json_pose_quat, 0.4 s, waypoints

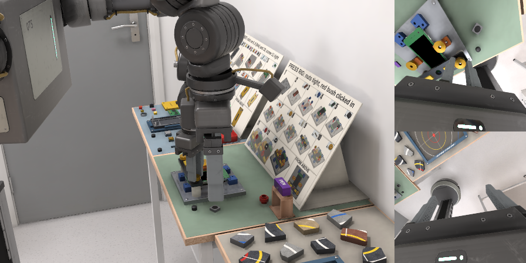R 488 -385 342, 0 0 -100, 0 -100 0, 110. L 432 127 75, -2 0 -100, -49 -87 1, 24. Base. Camera 495 -1078 699, -4 92 -39, 100 2 -5
{"right": {"position": [0.488, -0.385, 0.342], "rotation": [0.001, 1.000, 0.000, 0.000], "gripper": 0.110}, "left": {"position": [0.432, 0.127, 0.075], "rotation": [0.004, 0.967, -0.254, -0.010], "gripper": 0.024}, "base": [0.000, 0.000, 0.000]}

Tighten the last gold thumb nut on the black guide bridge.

{"right": {"position": [0.487, -0.385, 0.342], "rotation": [0.000, 1.000, 0.000, 0.001]}, "left": {"position": [0.430, 0.125, 0.075], "rotation": [0.015, 0.752, -0.659, -0.004], "gripper": 0.000}, "base": [0.000, 0.000, 0.001]}
